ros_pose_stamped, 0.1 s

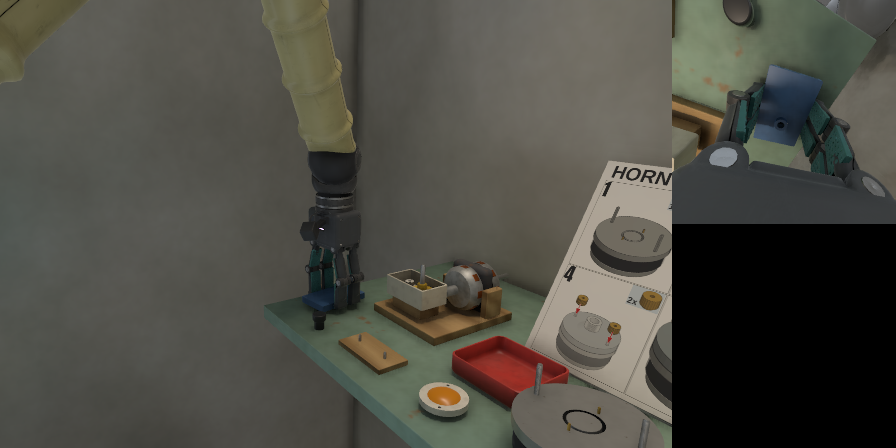R 717 13 23, 0 0 -100, -4 100 0, 58. Camera 204 -656 367, 59 76 -26, 79 -61 0
pose: {position: {x: 0.7171, y: 0.0126, z: 0.0231}, orientation: {x: 0.018, y: -1.000, z: -0.002, w: 0.001}}
gripper: {position: 0.0581}

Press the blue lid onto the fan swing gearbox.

pose: {position: {x: 0.7168, y: 0.0120, z: 0.0517}, orientation: {x: -0.015, y: -1.000, z: -0.002, w: 0.001}}
gripper: {position: 0.0478}
